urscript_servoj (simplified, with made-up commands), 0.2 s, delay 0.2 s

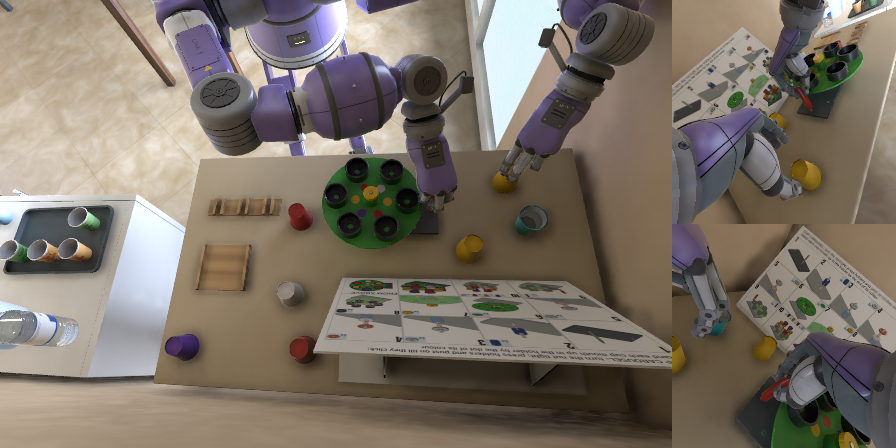R joints 128 -8 -94 87 56 -90 96, 507 182 87, 3 0 -100, 100 0 3, 6, tips 15 35 124, 24 56 125, 5 57 125, -10 43 56. L joints -26 96 61 103 115 -59 -38, 481 349 101, 0 0 -100, -65 76 0, 60, tips 15 -9 124, 24 -84 126, 6 -85 125, -10 -40 66. Torso joints 311. Camera 782 16 721, -39 -4 -92, 20 97 -13
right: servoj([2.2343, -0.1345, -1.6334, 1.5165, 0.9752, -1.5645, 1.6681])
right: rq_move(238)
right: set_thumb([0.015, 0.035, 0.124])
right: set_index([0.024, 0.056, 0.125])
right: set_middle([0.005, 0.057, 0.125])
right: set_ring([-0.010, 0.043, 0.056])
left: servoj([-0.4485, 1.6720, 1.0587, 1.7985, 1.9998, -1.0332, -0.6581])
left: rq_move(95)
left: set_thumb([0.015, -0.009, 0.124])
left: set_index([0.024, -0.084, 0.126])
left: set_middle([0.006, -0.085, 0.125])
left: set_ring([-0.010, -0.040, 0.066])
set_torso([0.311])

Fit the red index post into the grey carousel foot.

right: servoj([2.1599, -0.1357, -1.6305, 1.5108, 0.9040, -1.5714, 1.6626])
right: rq_move(255)
right: set_thumb([0.014, 0.051, 0.118])
right: set_index([0.022, 0.048, 0.122])
right: set_middle([0.005, 0.047, 0.120])
left: servoj([-0.4537, 1.6753, 1.0551, 1.7942, 2.0023, -1.0274, -0.6628])
left: set_middle([0.007, -0.085, 0.125])
set_torso([0.313])
